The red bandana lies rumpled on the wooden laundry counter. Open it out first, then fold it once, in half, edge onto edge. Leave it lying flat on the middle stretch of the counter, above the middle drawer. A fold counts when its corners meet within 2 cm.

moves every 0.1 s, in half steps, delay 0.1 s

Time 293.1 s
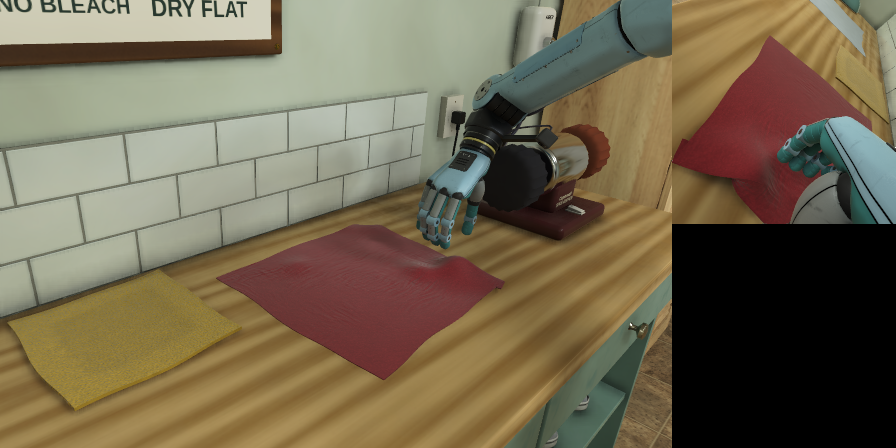C524 R553588449498600499430498429060t515509624i521584625m504584625r487585622l472587609e607496394

hold
R512514484500492497500t500504500i500497500m500497500r500497500l500497500
R519530471501488496500t500505500i500495500m500495500r500495500l500496500
R519544471500488497500t500505500i500495500m500495500r500495500l500496500
R511546481t500504500i500495500m500495500r500495500l500496500
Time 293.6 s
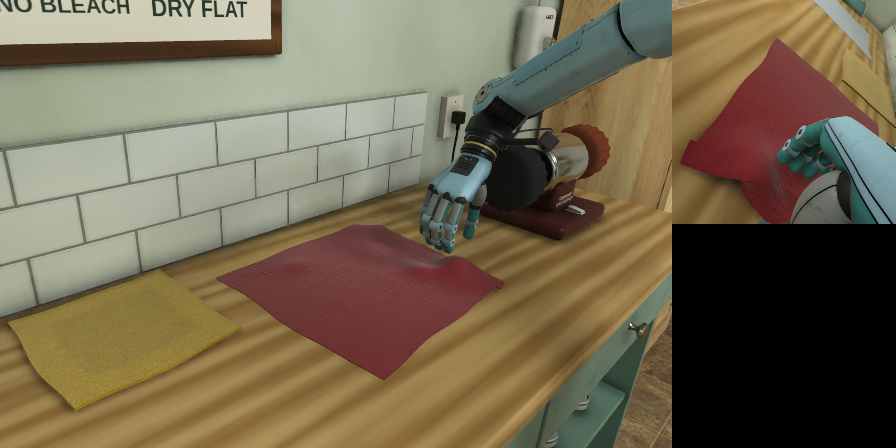C524 R555592447500600499433500426053t515513624i521581625m504581625r487581622l472583609e607496394

R506534492500498500500t500504500i500495500m500495500r500495500l500496500
Rt500504500l500496500
Rm500499500r500495500l500495500
Rt500509499i500495499m500498499r500494500l500493500
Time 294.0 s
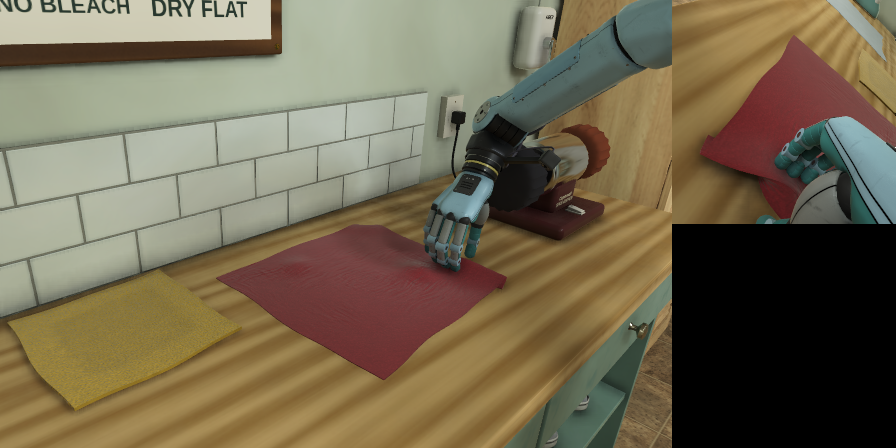C524 R556597445500600499434500425044t515517624i521576626m504576625r487576622l472579609e607497396

Rt500499500i500499500m499500500r500500499l500500499
Rt500499500i500501500m499500500r500503500l500503500
Rt500499500i500500501m500499500r500498500l500499500
Rt500504500i500495500m501496500r500495500l500494500
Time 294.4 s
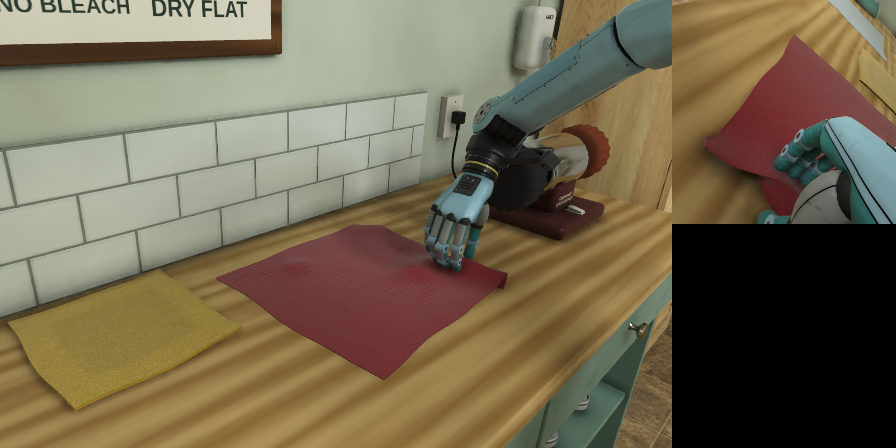C524 R556597445500600499434500425040t515519624i521574625m503575625r487574621l472576609e607497396

Rt500505500m501495500l500495500
Rt500504500i500494499m500496500r500495500l500495500
Rt500504500i500495500m500495500r500495500l500495500
Rt500504500i500496500m500496500r500495500l500495500
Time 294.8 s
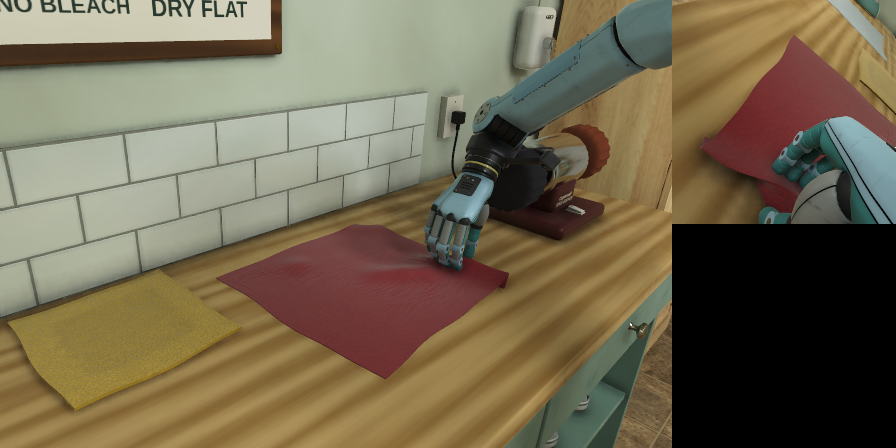C524 R556597445500600499434500425030t515524624i521568625m504570625r487568622l472570609e607497396

Rt500504500i500496500m500495500r500495500l501495500
Rt500504500i500495500m500495500r500495500l501495500
Rt500504500i500495500m500495500r500495500l500495500
Rt500504500i500495500m500495500r500495500l500495500
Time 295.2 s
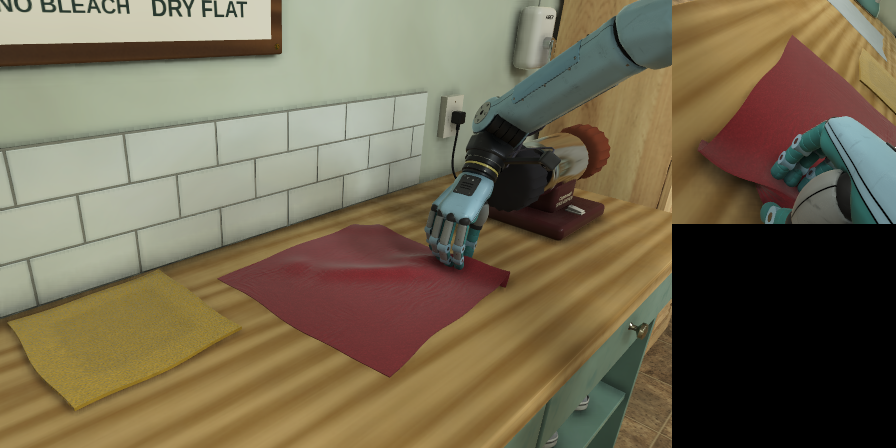C524 R556597445500600499434500425020t515529624i521562625m504564625r487561622l473563609e607497396

Rt500504500i500495500m500495500r500495500l500495500
Rt500504500i500495500m500495500r500495500l500495500
Rt500504500i500495500m500495500r500495500l500495500
Rt500505500i500494500m500495500r500495500l500495500
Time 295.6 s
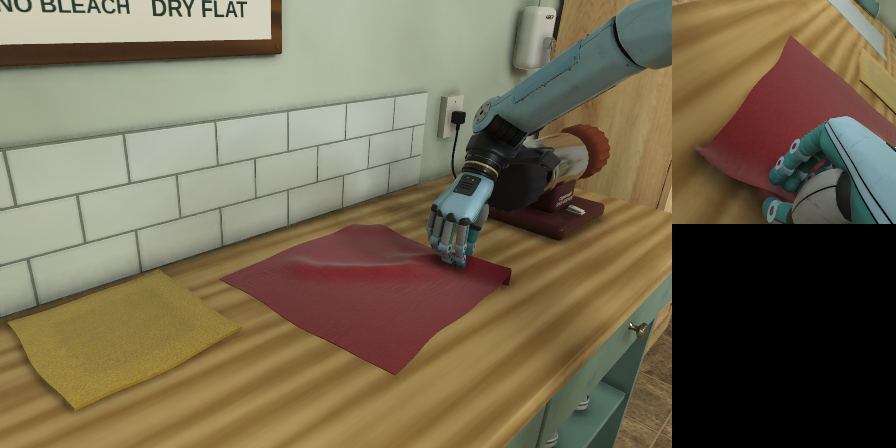C524 R556597445500600499434500425010t515533624i521557626m504559625r487556622l472557609e607497396

Rt500505500i500494500m500494500r500495500l500495500
Rt500505500i500494499m500494500r500494500l500495500
Rt500507499i500494498m500493499
Rt500505499m500493499
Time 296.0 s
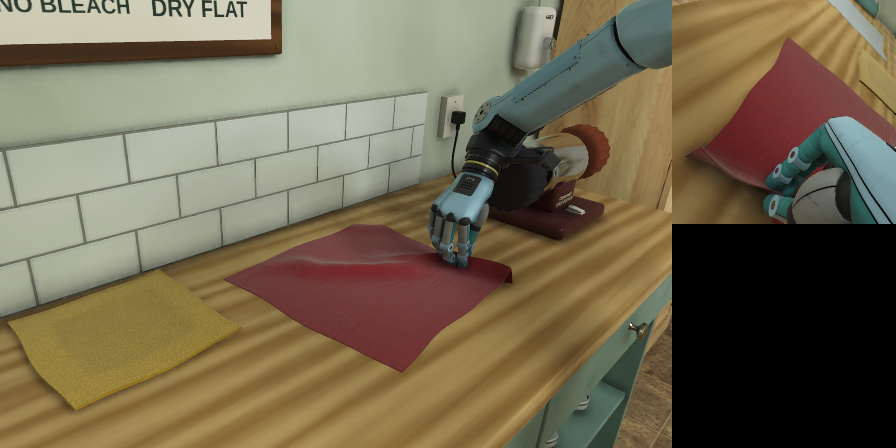C524 R556597445500600499434500425003t515535625i521552626m504554627r487549622l472551609e607497396

Rt501511497i499493498m500496498
Rt502520493i498489496m500495496
Rt503526489i498486494m501493495
Rt503525490i498486494m501493496
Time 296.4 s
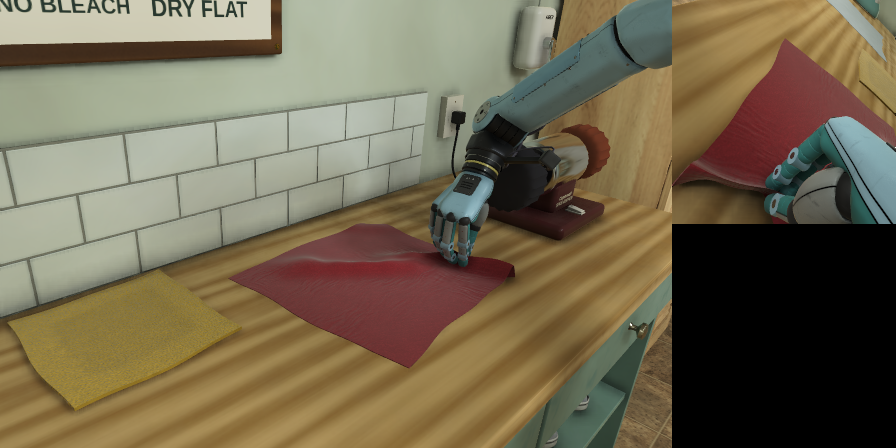C524 R556597445500600499434500425000t514536625i521551626m504551626r487547622l472549609e607497396

hold
hold
hold
hold
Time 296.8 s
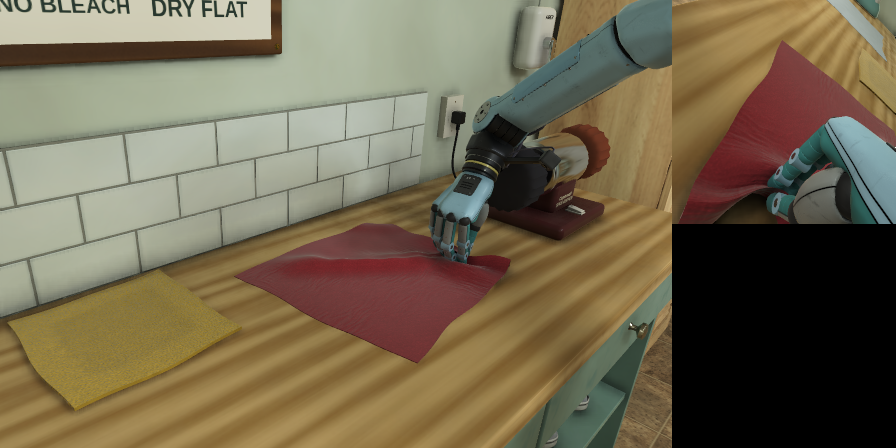C524 R556597445500600499434500425000t513538625i519551626m504550625r487547622l472549609e607497396

hold
R499484494509500494500
R496468492518500486500
R491454488524500481500
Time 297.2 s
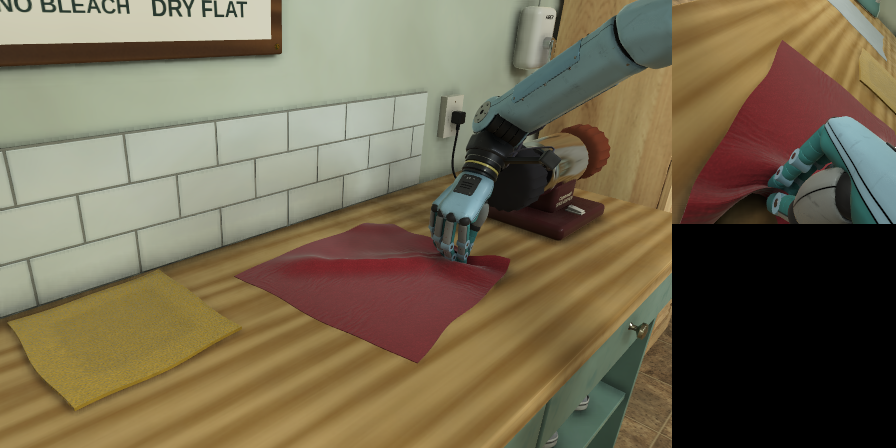C524 R556597445501600500434501425000t513538625i519551626m504550625r487547622l472549609e607497395

R491448488527500477500
R492448487527500477500
R492448487527500477500
R494452488524500478500
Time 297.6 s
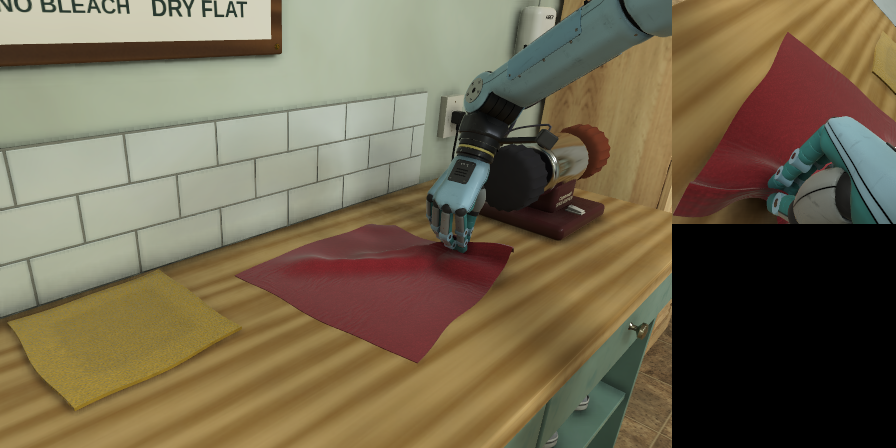C524 R555589444513598515435520426000t513538625i519551626m504551625r487547622l472549609e602487386

R493458490521500481500
R495472494514500488500
hold
hold
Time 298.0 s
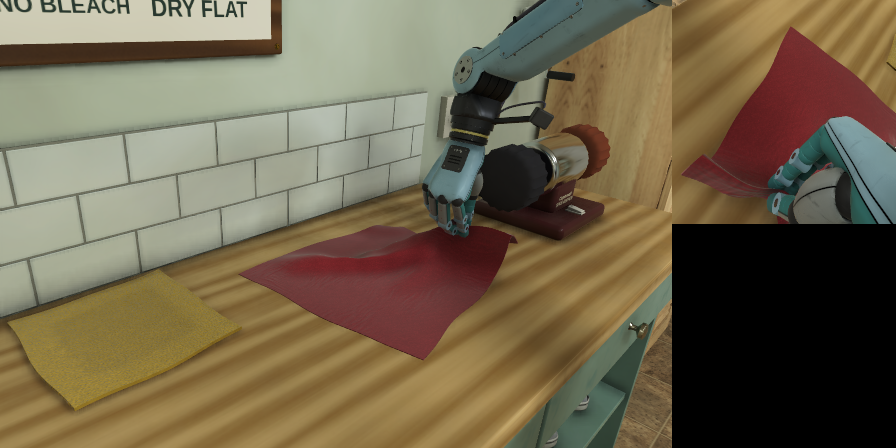C524 R554582443524593528439537430000t513538625i519551626m504551625r487547622l472549609e597481377

hold
hold
hold
hold
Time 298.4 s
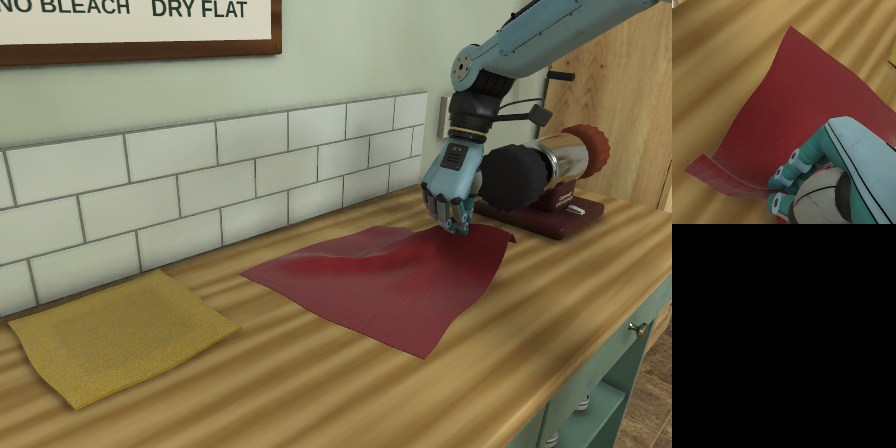C524 R554581443525593528439537430000t513538625i519551626m504551625r487547622l472549609e597481377

hold
hold
R495498486513500490500
R486500475523498479500
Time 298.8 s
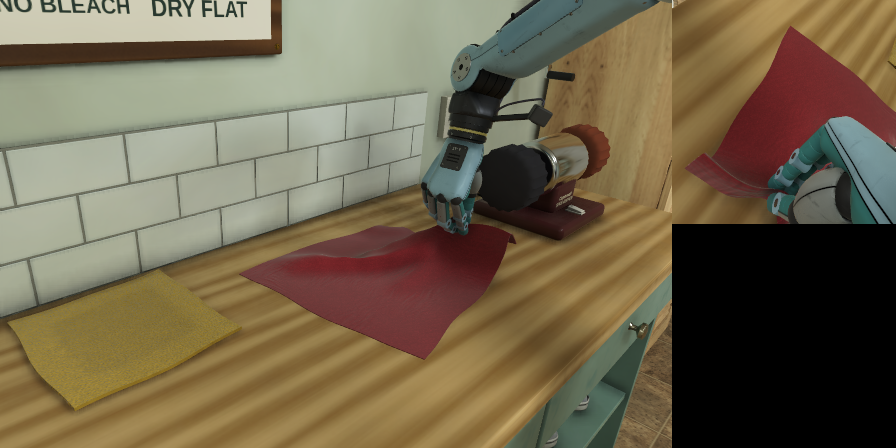C524 R554581443525593528439537430000t513538625i519551626m504551625r487547622l472549609e597481377

R476500465532496474500
R476500465533496472500
R476502465534498471500
R475502464534498471500
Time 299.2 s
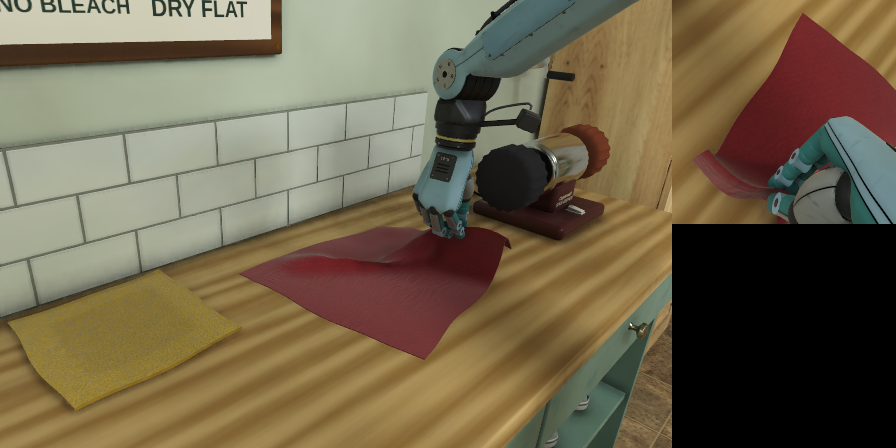C524 R551582440536584542446555436000t513538625i519551626m504551625r487547622l472549609e591477369

R471500459534498471500
R467498453536496472500
R460494440536494472500
R451494429535494473500
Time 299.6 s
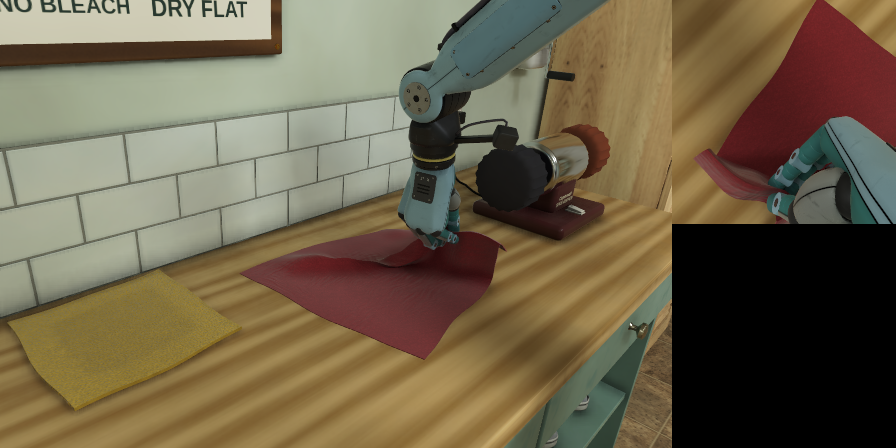C524 R547582434548566558458575449000t513538625i519551626m504551625r487547622l472549609e581475359

R443496418531494475500
R441500414525496479500
R443508413518498486500
R446514415
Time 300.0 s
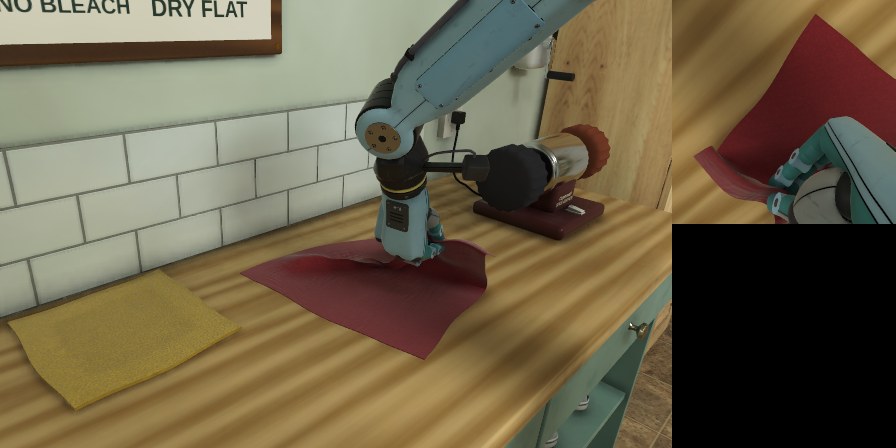C524 R538581422554546570472589463000t513538625i519551626m504551625r487547622l472549609e570474346

R456518425
R467516441
R479508465
hold
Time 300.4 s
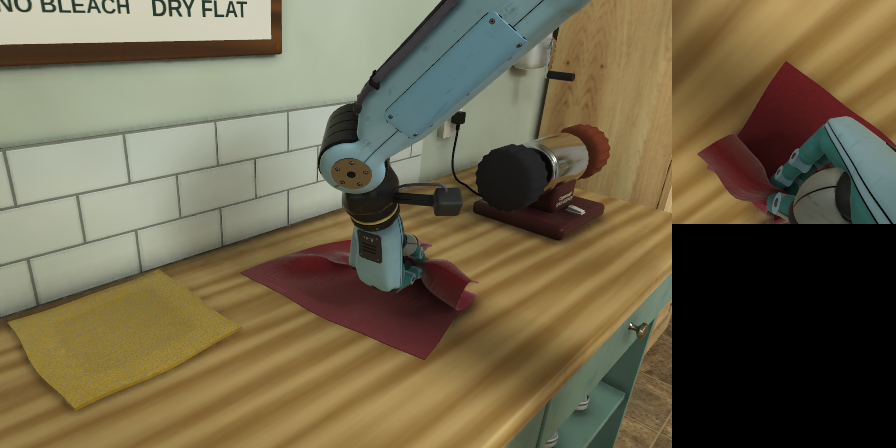C524 R530584409555542572475591467000t513538625i519551626m504551625r487547622l472549609e564476340

R499498494
hold
hold
hold
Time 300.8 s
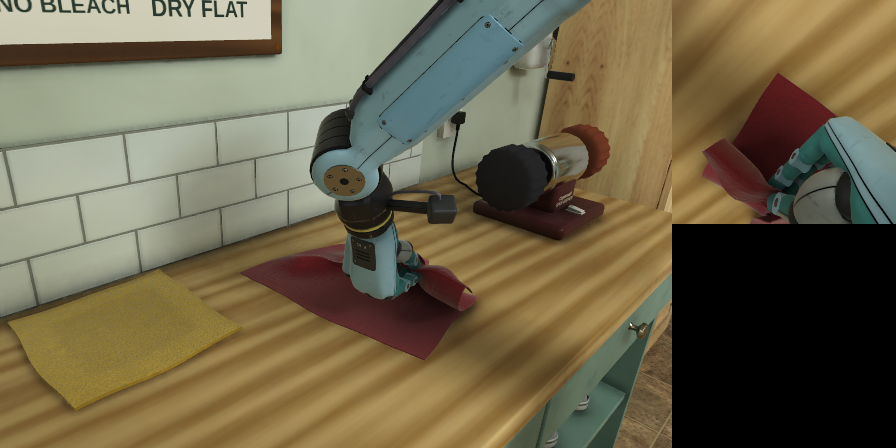C524 R528584407555542572475591467000t513538625i519551626m504551625r487547622l472549609e564476339

hold
R502498501
hold
hold
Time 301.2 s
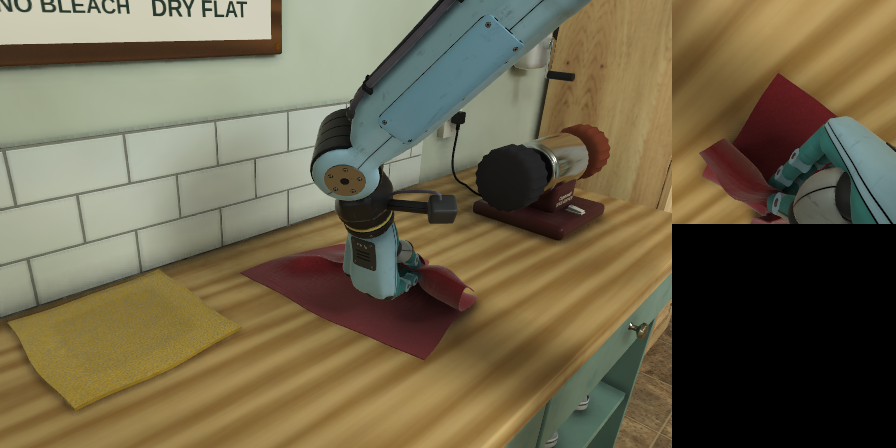C524 R528584407555542572474591467000t513538625i519551626m504551625r487547622l472549609e564476339

hold
R492504497499500502500
R483512493495502504500
R476520489494502505500
R476526489492502507500
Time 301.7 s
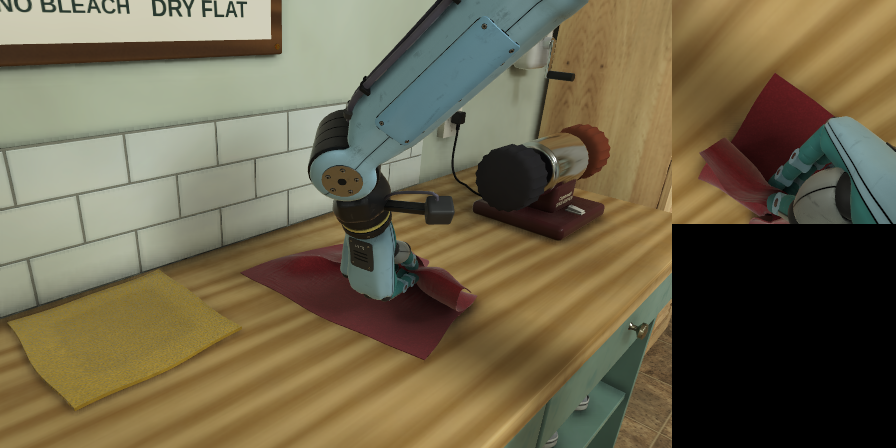C524 R527585407555543571474590466000t513538625i519551626m504551625r487547622l472549609e563476340

R480526490492500507500
R486524492491500508500
R492516494
hold
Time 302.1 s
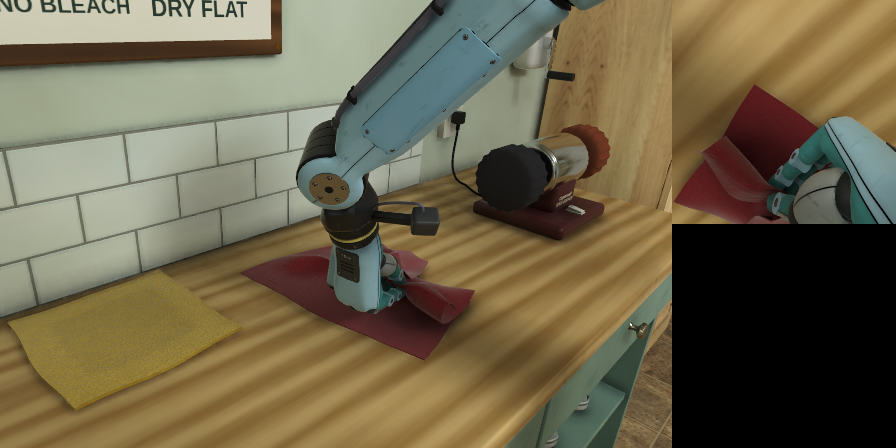C524 R523590405554548569470588462000t513538625i519551626m504551625r487547622l472549609e561479342

hold
hold
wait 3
R508498503
R513500510
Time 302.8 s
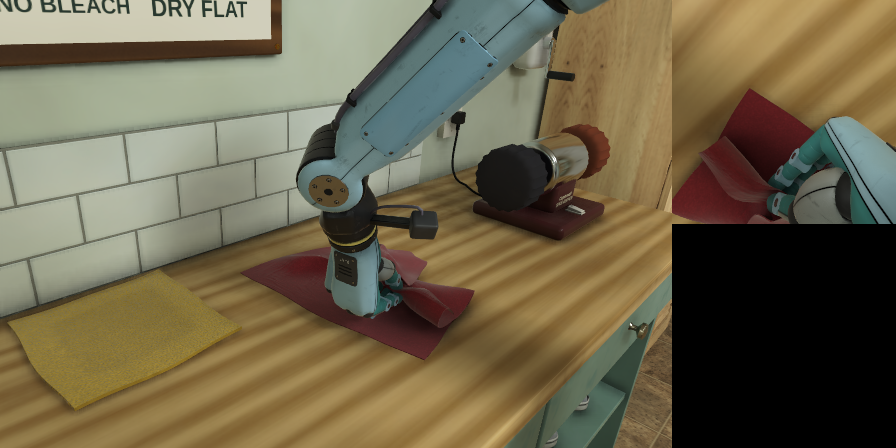C524 R522591405553550568469587461000t513538625i519551626m504551625r487547622l472549609e561479343

R517502515498500499500
R517502515
hold
R506498505
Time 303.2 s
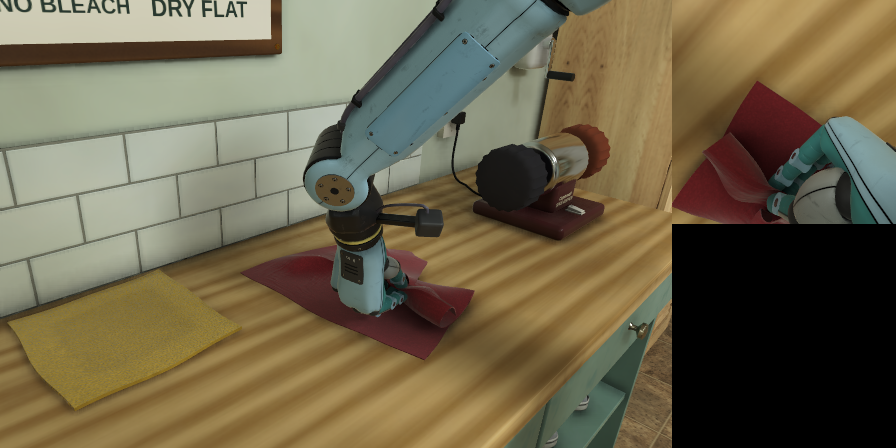C524 R525592407554550568469586460000t513538625i519551626m504551625r487547622l472549609e561479344

hold
hold
hold
hold
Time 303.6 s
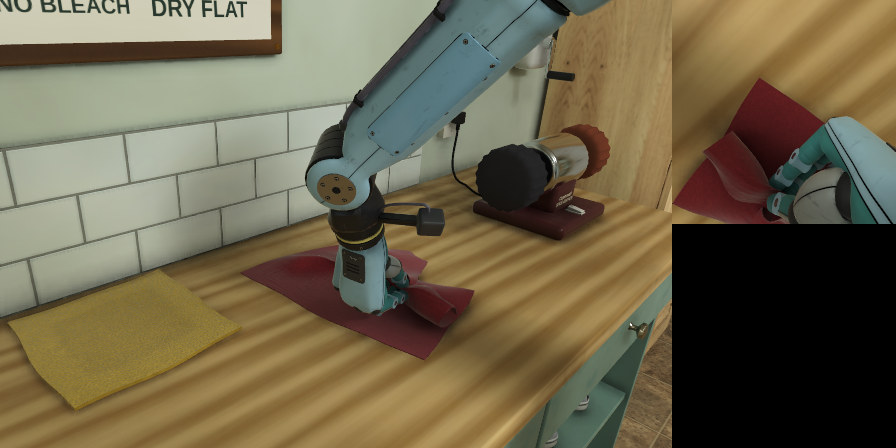C524 R525592407554550568469586460000t513538625i519551626m504551625r487547622l472549609e561479344

hold
Rm500494497
Rt504514494i501493497m500500498r500506501l499506501
Rt503497499i502509500m500511500r499515501l498513501
Rt502484500i502518500m501516500r500523500l500525500
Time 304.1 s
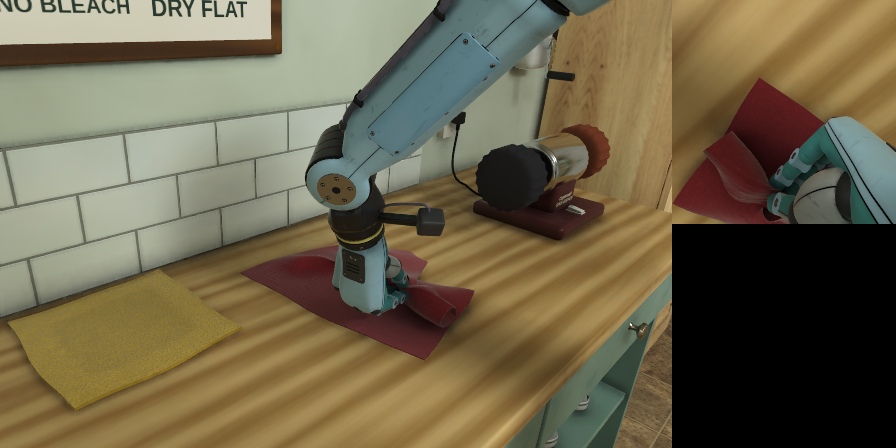C524 R525592407554550568469586460000t513538624i519552626m504551625r487548622l472551610e561479344

Rt502481500i501520499m500519500r500516499l501519499
Rr501508499l502510499
Rt500495500i500506500m500506500r501505499l501503499
Ri500501500
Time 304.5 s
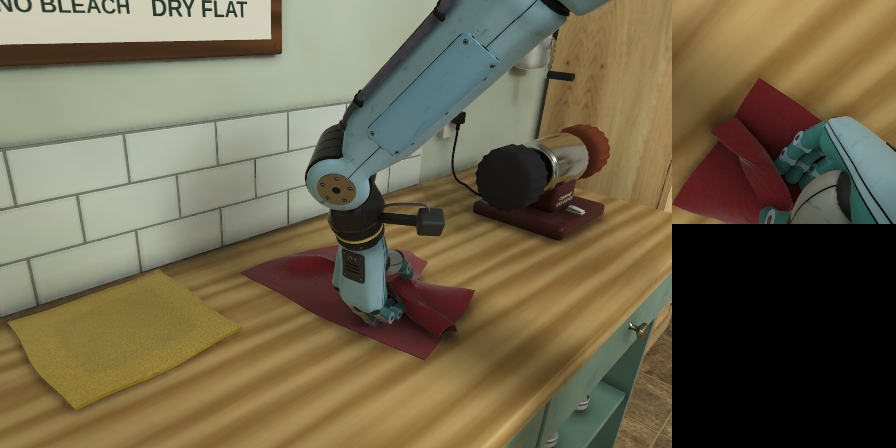C524 R525592407554550568469586460036t515521624i521572625m504572625r487569622l472574609e561479344

Rr500503500
hold
hold
R489496482
R475492464502502501500
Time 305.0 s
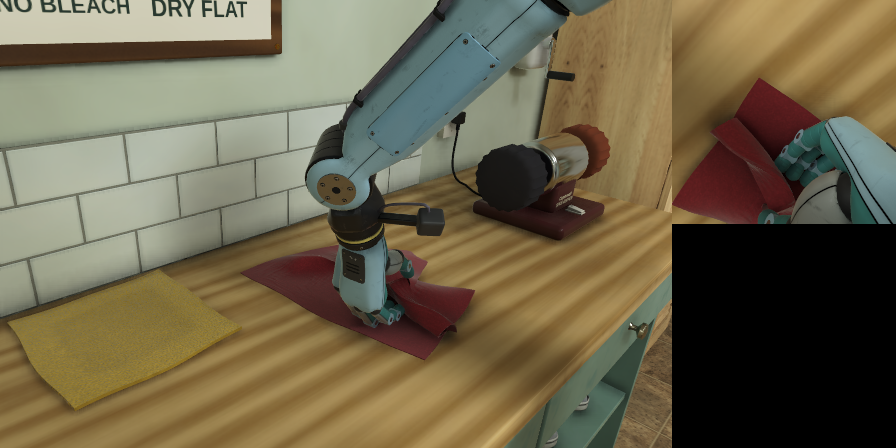C524 R525592407554550568469586460037t515521624i521572625m504573625r488573621l472575609e561479344

R461480451500500503500
R460464450496500505500
R466438462486500512500
R477418481476502519500
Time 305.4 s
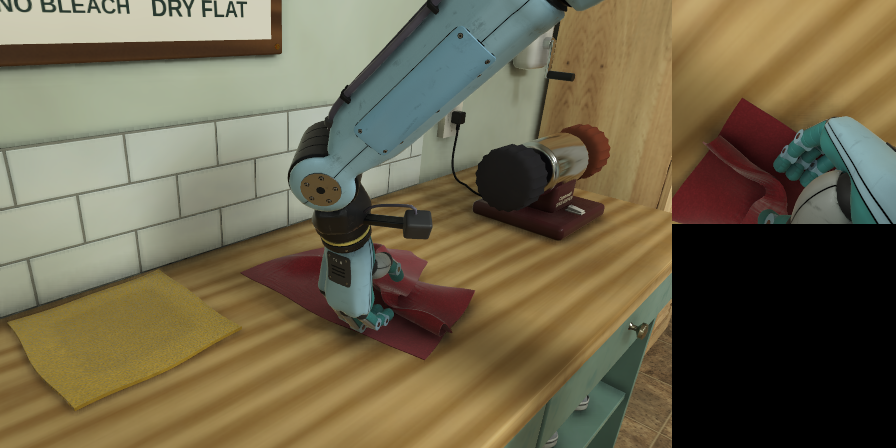C524 R519589401553551568468586460037t515521624i521572625m504573625r488573621l472575609e561478341

R493414510471504526500
R503426532469506529500
R514448558469508529500
R521464573469510529500
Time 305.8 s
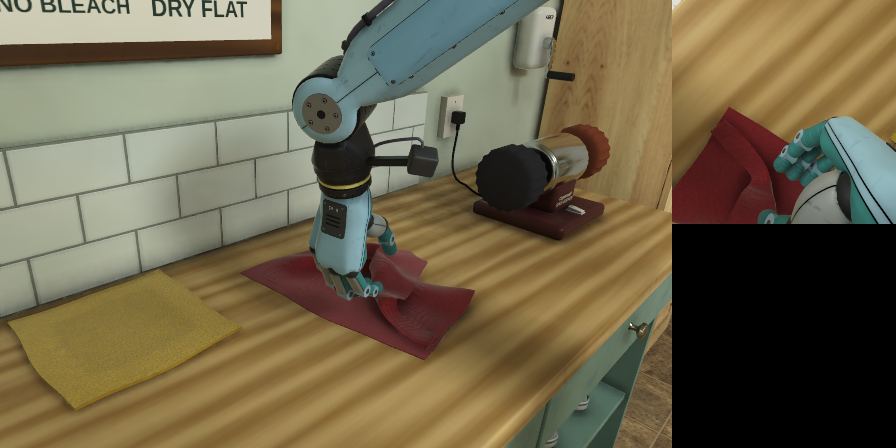C524 R516577400547567558457574448037t515521624i521572625m504573625r488573621l472575609e571473344

R528478583469512529500
R530482587470512530500
R532484591470512530500
R533484589471512529500
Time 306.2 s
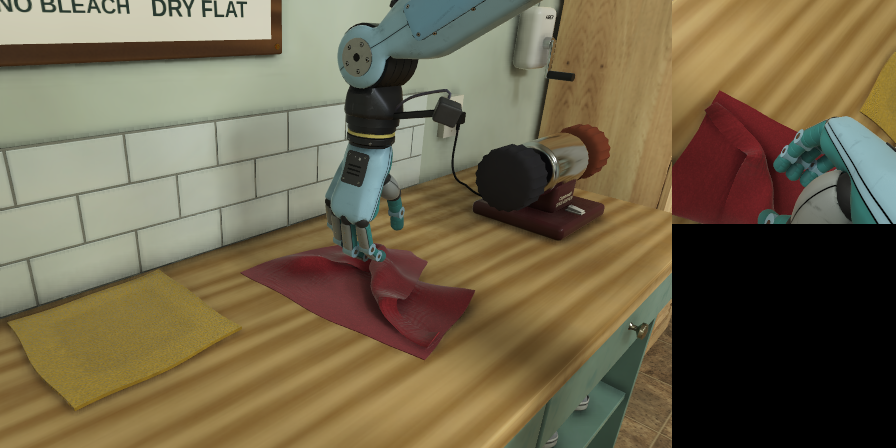C524 R519573413537584541442555439037t515521624i521572625m504573625r488573621l472575609e579474355

R533486587470512527500
R533492584471512529500
R538502590473514530500
R543514594475518531500
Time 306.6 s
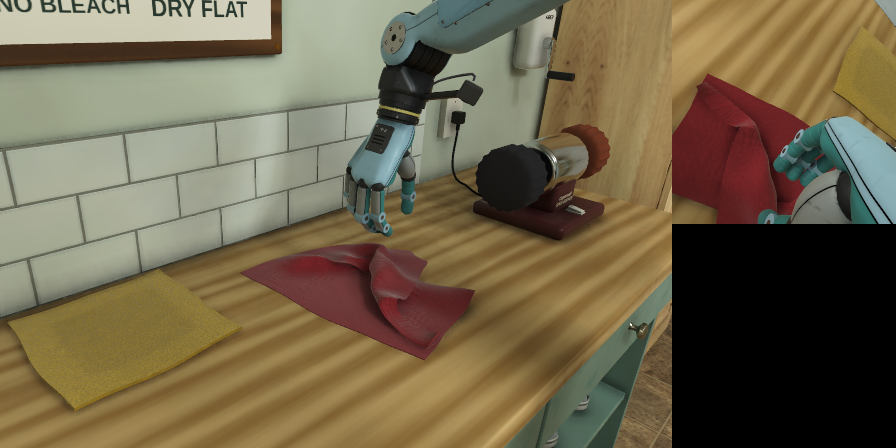C524 R524571427524594523431533436037t515521624i521572625m504573625r488573621l472575609e586479369

R548526597475520531500
R548532593477518531500
R543530576481516526500
R534522558486512519500
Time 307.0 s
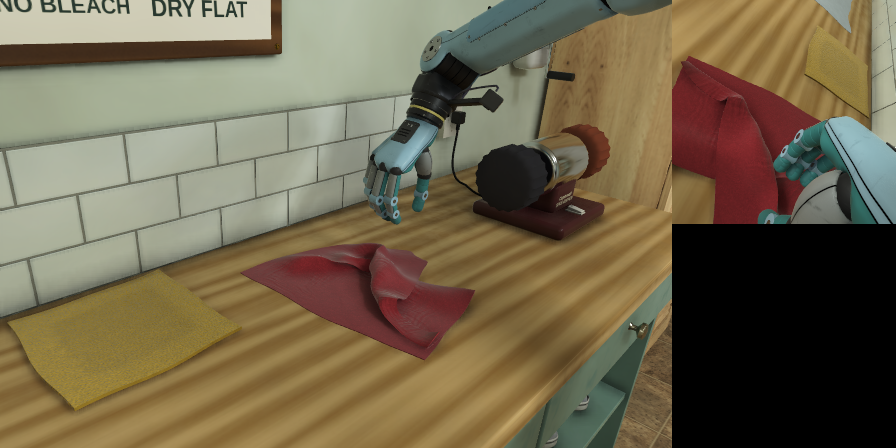C524 R531575443508600506420510441037t515521624i521572625m504573625r488573621l472575609e593488384

R521512533492508511500
hold
hold
R501498498
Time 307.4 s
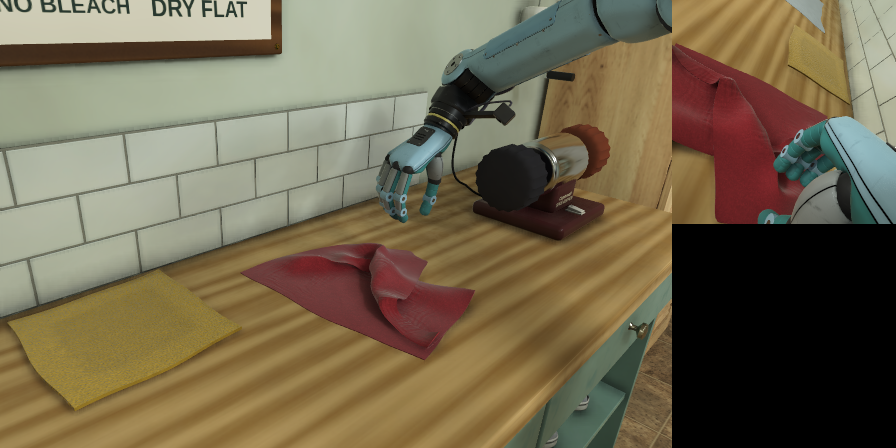C524 R535579451499600499416499445037t515521624i521572625m504573625r488573621l472575609e598494391

hold
R501498498
hold
hold
R501498496
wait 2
R500496497
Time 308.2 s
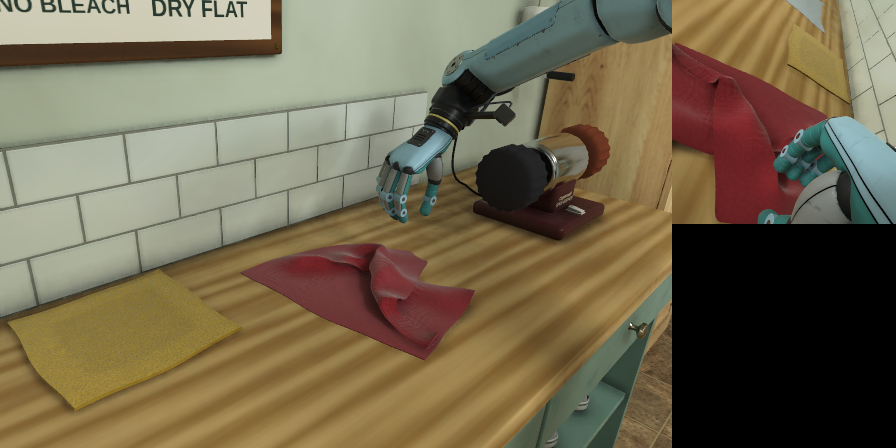C524 R534579451499600499416499445037t515521624i521572625m504573625r488573621l472575609e598494391

hold
hold
R504518501t500496500i500504500m500504500r500504500l500505500
R506540505500498503500t500493500i500507500m500507500r500507500l500507500e495518514
R508566506
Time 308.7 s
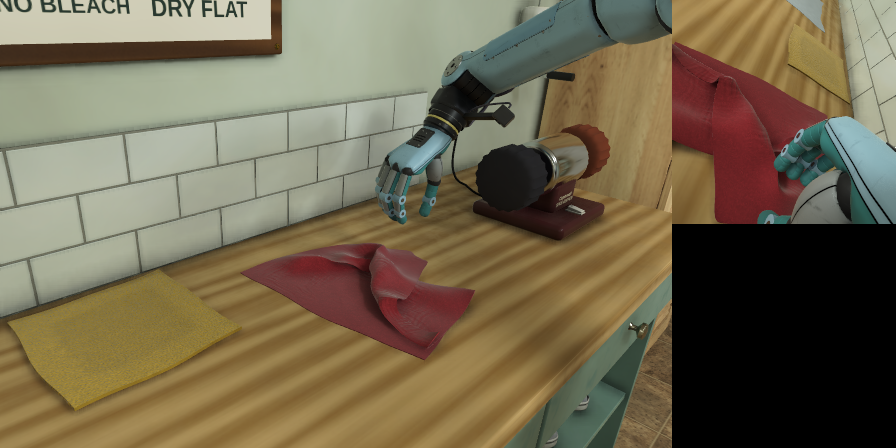C524 R534580451499600499416499445041t515519624i521575625m504575625r487575622l472577609e598494391

R506578505m500503500
R504572501
R503558500
R501532498
